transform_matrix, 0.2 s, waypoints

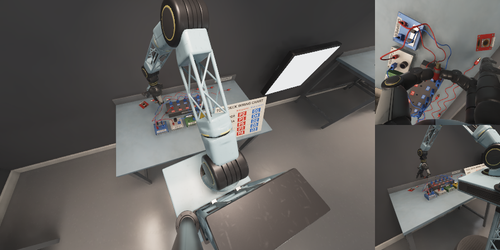R 737 122 1032, -1 4 -100, 96 29 0, 11, tips 0 -20 157, 30 108 170, 0 14 160, -30 95 176. Camera 3 176 1790, 49 -21 -85, -39 -92 0
matrix: -0.286 0.958 -0.015 0.737 0.957 0.286 0.039 0.122 0.042 -0.003 -0.999 1.032; gripper: 0.011; thumb: 0.000 -0.020 0.157; index: 0.030 0.108 0.170; middle: 0.000 0.014 0.160; ring: -0.030 0.095 0.176

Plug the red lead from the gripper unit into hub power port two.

matrix: -0.188 0.982 -0.012 0.738 0.981 0.188 0.036 0.151 0.038 -0.005 -0.999 1.024; gripper: 0.000; thumb: 0.000 -0.015 0.155; middle: 0.000 0.004 0.155; ring: -0.030 0.096 0.175
